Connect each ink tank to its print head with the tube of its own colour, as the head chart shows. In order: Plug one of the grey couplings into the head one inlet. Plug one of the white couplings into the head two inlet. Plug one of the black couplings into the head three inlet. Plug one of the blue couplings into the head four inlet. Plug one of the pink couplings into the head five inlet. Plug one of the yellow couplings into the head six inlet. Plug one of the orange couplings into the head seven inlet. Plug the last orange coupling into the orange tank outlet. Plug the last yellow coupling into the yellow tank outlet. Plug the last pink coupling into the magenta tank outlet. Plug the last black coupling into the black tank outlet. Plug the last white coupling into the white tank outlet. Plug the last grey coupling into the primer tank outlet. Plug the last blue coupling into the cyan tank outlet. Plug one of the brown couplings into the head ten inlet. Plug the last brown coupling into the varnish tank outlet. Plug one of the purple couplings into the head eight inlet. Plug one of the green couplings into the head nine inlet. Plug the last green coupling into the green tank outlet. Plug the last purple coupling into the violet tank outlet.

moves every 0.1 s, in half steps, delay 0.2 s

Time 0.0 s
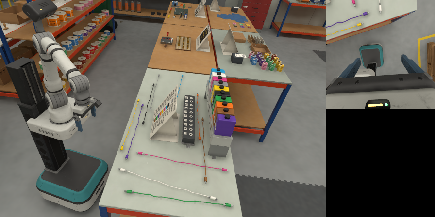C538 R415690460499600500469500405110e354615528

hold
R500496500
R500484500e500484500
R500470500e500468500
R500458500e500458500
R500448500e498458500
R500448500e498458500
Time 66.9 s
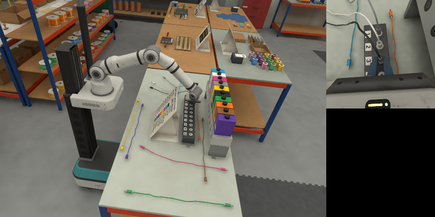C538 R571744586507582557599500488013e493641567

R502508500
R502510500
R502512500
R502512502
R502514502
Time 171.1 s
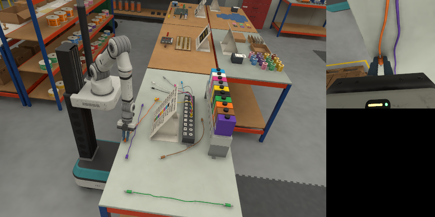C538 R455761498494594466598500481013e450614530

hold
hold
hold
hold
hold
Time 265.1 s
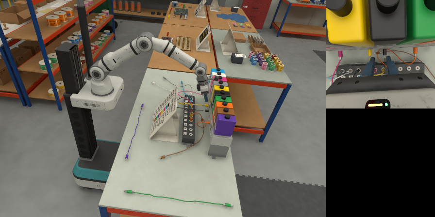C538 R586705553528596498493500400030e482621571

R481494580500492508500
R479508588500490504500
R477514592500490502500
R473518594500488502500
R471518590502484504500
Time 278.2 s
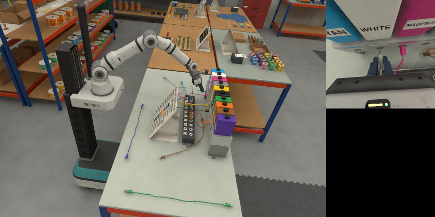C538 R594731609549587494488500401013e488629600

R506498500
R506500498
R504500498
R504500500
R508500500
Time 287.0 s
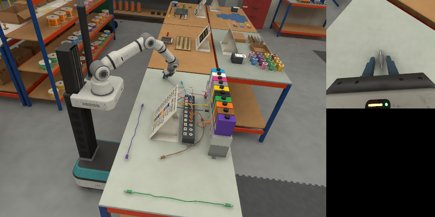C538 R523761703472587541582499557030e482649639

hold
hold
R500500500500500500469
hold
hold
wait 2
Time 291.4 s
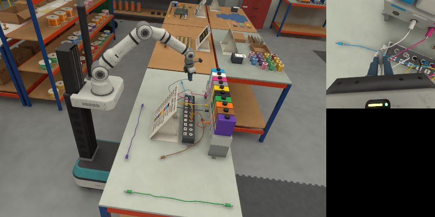C538 R570716622517598507527502404013e478617601

R535496422496528498500
R539502414500524496500
R537508410500522494500
R535516410500520494500
R533524418498518490500
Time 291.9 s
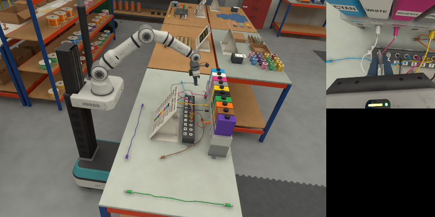C538 R579715601519598500501499400013e483621592

R529532426498516486500
R524540440498510480500
R520544454496506474500
R516540470496504470500
R510534486498500470500
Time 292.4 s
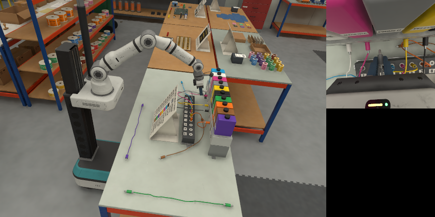C538 R586723583529596496488499401013e485625585

R506522496498498478500
R504512498500498488500
R502504500500500494500
hold
hold
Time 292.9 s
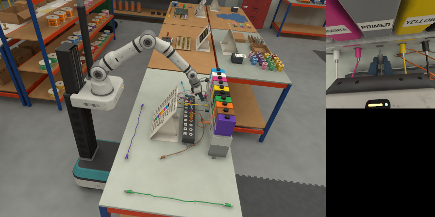C538 R589731578549587493487500401013e485624584

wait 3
R498500500
R498500498
R500500498
hold
hold
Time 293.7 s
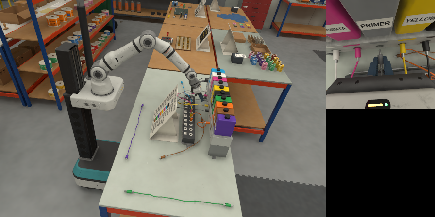C538 R589731578549587493487499401013e485624584

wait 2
R504498500
R508498500
R508500500
R506500500
R504498498
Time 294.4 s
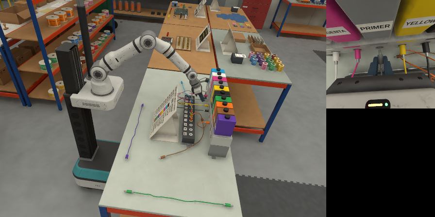C538 R590731578549587493487500401013e486625584

R504498498
R506500500
R506500500
R506500500
R504500498
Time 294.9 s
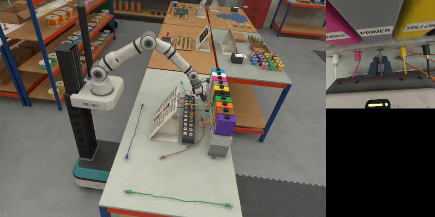C538 R592731578549587493487500401013e486626584

R506500500
R506500500
R508500500
R510500500
R510500500
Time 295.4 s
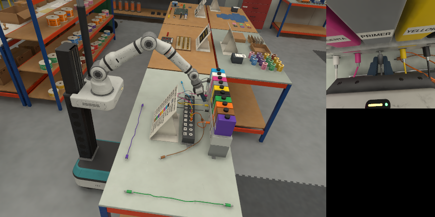C538 R593731578549587493487499401013e487627584

R508500500
R510500500
R512500498
R514500498
R514500498
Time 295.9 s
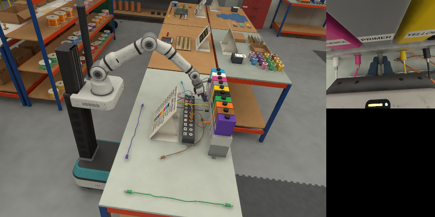C538 R594731578549587493487499401013e488628584

R516502498
hold
hold
hold
R504502500
R502502500
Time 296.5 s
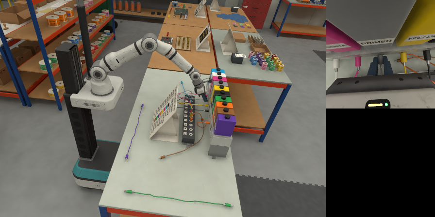C538 R595731577549587493487499401013e488629583

R500502500
hold
hold
R500502500500500500517
hold
hold
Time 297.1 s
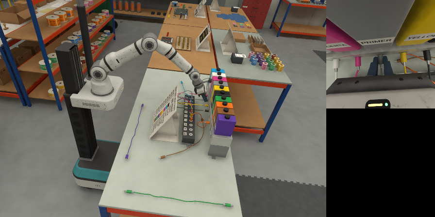C538 R595731577550587493487499401013e488628584

R500498500
hold
hold
hold
hold
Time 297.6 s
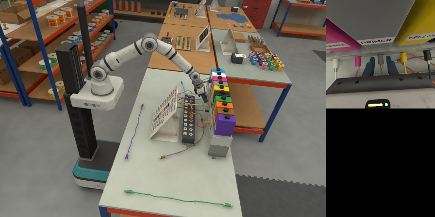C538 R595731577549587493487499401030e488628584

R496490502500500502500
R492478502500500504500
R482460506500496508500
R474448510500490514500
R464442516500484518500
R458442524500478520500
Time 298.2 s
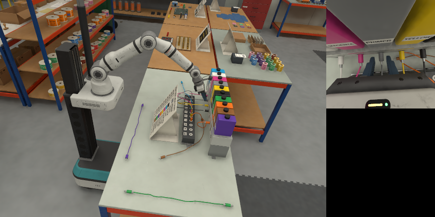C538 R591723579544590495490499400030e485624584

R460452536500474518500
R468466550500470514500
R476484568502466510500
R485496582502466506500
R489504590500466502500
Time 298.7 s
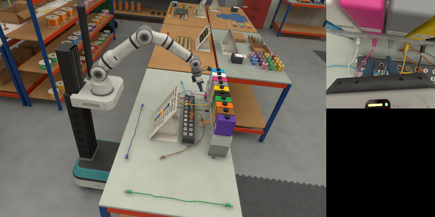C538 R582713591531595504516499401030e479617587

R489508594500466500500
R485510594502464500500
R483510592502464500500
R481510592502466498500
R481508592502466498500
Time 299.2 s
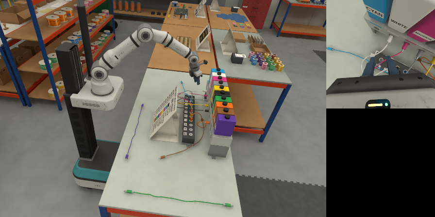C538 R579715616528595515547500412030e480618596

R479508592502464498500
R477510588502464498500
R479516584502466498500
R481522580504464500500
R484528572504464500500
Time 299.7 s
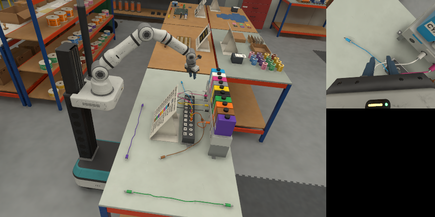C538 R574718640523594524573500432030e480620605

R488532566504466500500
R488534562506466500500
R488534560506466500500
R484534560506466500500
R482534562508466500500
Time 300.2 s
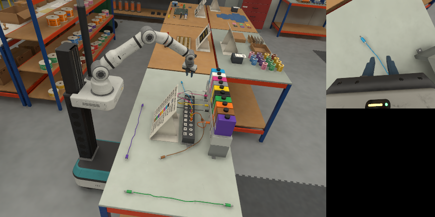C538 R571726658513593534591502459030e484629612

R482532560510466498500
R482532560510466498500
R478534560510466498500
R476536560510466496500
R478538554510470496500
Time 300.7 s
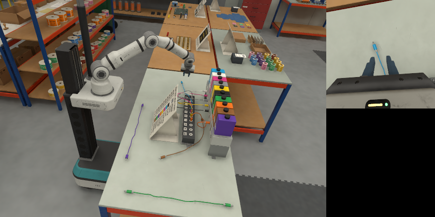C538 R566736675502590544600503491030e488639619

R482544544508476496500
R486552530506482498500
R492554518504490500500
R496544506502496500500
R498528502
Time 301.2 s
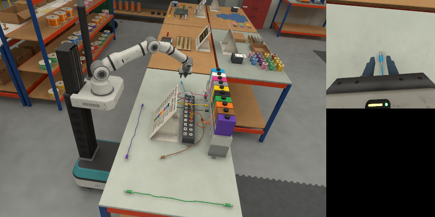C538 R562748686494587549599500511030e491651624

R498512500
R500504500
hold
hold
R500504500
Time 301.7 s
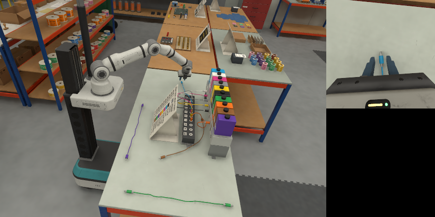C538 R562753686494587549599500512030e492654624

R500508500
R500518498502500500500
R500524498
R500528498
R500528502
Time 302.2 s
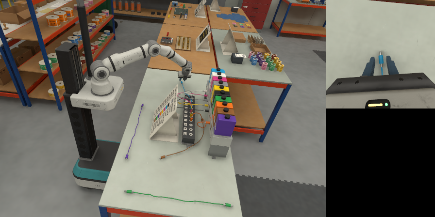C538 R562756686494587550599500512030e493656624

R500522500
R500514500
hold
hold
R500500500
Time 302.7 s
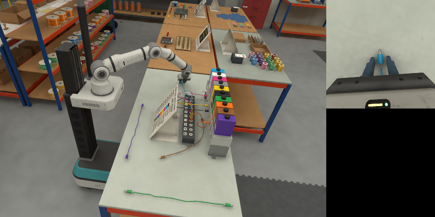C538 R562761686494587550599500512030e494660625

hold
R500500500500500500470
hold
hold
hold
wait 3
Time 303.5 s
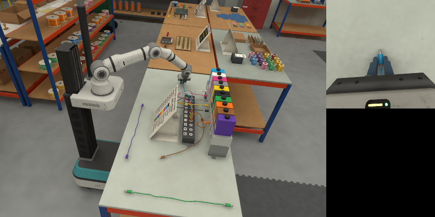C538 R562761686494587550599500512014e494660625

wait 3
R500490496498502500500
R502476490498504500500
R504456484496508498500
R506444476492514500500
R508442472490520502500
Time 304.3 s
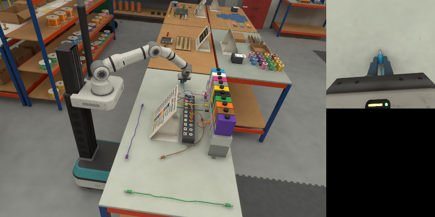C538 R562756684496587548600499508014e493655624

R512450468490526502500
R516462466490530502500
R516470466492534502500
R518476468492536502500
R518476466494534502500
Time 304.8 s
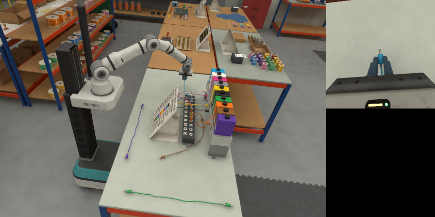C538 R566744675506591541599501483014e489642621

R518474466494534500500
R516474464494536500500
R516470466496538500500
R516470466498536500500
R516470466500536498500
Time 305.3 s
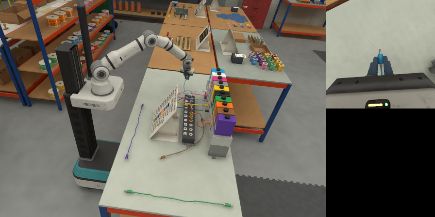C538 R570738666518593532587501451013e486634618

R514472468500534498500
R516472468498534500500
R518474468498536502500
R518480466498536504500
R518482464498536506500
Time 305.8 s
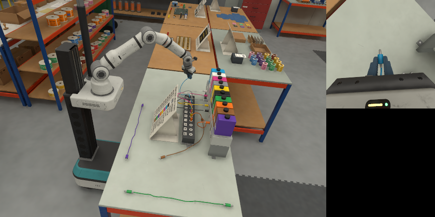C538 R574730657527593524566500425013e483628615

R520482464498536506500
R520484464498536504500
R520484462498536502500
R520482462496536502500
R522480460496536502500
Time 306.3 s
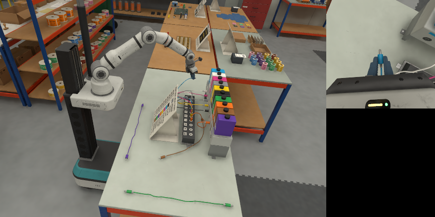C538 R580726647529595513537501407013e483628612

R524482458498536502500
R526486456498536502500
R530490456498534502500
R532498454498532502500
R534506452498530498500
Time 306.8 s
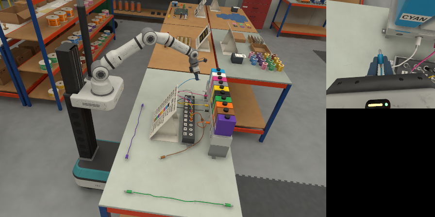C538 R586721635530596501505499400013e486630610

R530518456496524490500
R524526466496516480500
R516532478496506474500
R510530490498500474500
R506524498500498480500
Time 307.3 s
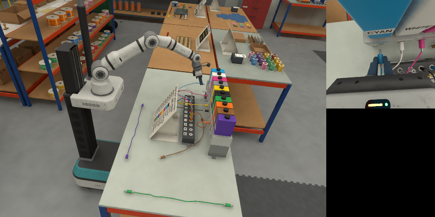C538 R593727625540591492486498401013e488633608

R502514502502498486500
R500506502
hold
R500500500
hold
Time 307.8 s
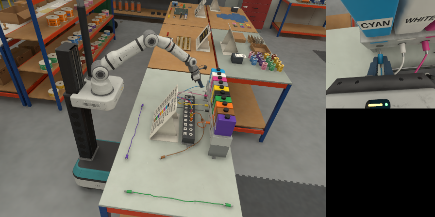C538 R594731625550586493487500401013e487632608

R500500498
R504500498
R508502498
R508502498
R508500498
R508498498
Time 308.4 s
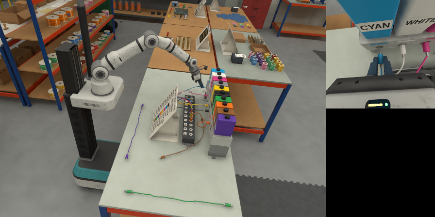C538 R596731624550586493487500401013e488633608

R508500498
R506500498
R504500498
R506502498
R508502498
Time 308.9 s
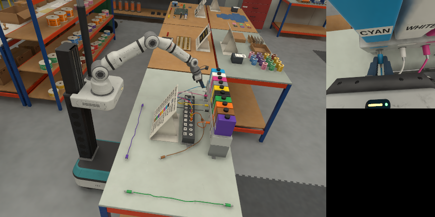C538 R597731624550586493487500401014e489634608

R508502498
R508502498
R508502498
R508502498
R510502498
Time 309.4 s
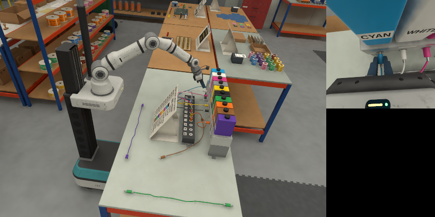C538 R599731624550586493487500401014e490636608

R512502498
R512502498
R514502498
R514502496
R514504498
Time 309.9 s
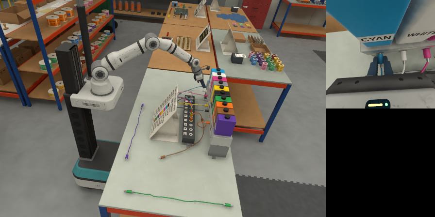C538 R600731624549587493487500401014e491637607

R514504498
R516504496
hold
R504504498500500498500
hold
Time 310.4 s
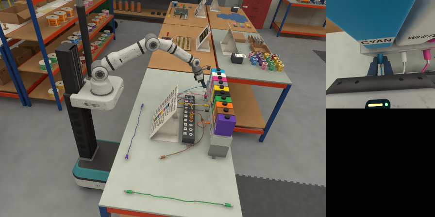C538 R600731624549587493487500401014e491638607

hold
hold
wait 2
R502502498
R500502498
R498502498
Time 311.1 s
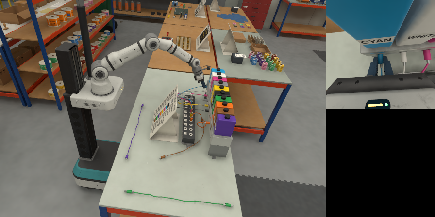C538 R600731624549587493487500401014e491637607

R496502500
hold
hold
R500498500500500500500
hold
hold
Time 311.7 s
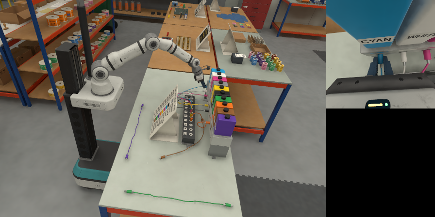C538 R600731624550586493487500401014e490637607

hold
R500500500500500500518
hold
hold
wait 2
R498498500
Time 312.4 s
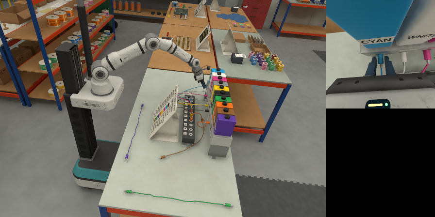C538 R600731624550587493487500401025e490637607

hold
hold
hold
R494492500500500502500
R488482500500500504500
R480464504498496508500
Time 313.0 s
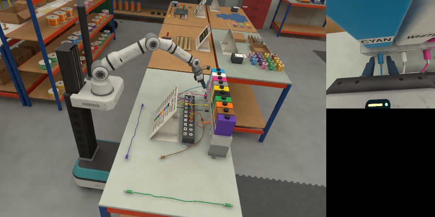C538 R600730624550587493487500401032e490636607

R474448510498492514500
R464442516500486520500
R456444518500480522500
R448450510498478522500
R442456496496482522500
